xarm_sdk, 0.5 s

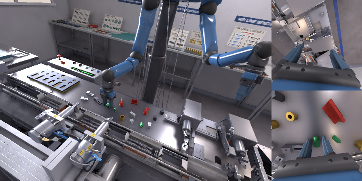R 389 -493 913, 0 0 -100, 67 74 0, 37. L 661 161 1185, 21 -2 -98, -38 92 -10, 94. Base. Camera 1059 -518 1523, -78 23 -58, 20 97 12
right.set_servo_cartesian([388.7, -493.4, 913.1, 179.9, -0.3, 138.1])
right.set_gripper_position(330)
left.set_servo_cartesian([661.1, 160.7, 1185.2, -174.2, 10.7, -156.3])
left.set_gripper_position(850)
base.move(0.0, 0.0, 0.0)

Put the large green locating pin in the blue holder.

right.set_servo_cartesian([389.2, -493.9, 917.9, 179.9, -0.3, 138.1])
right.set_gripper_position(0)
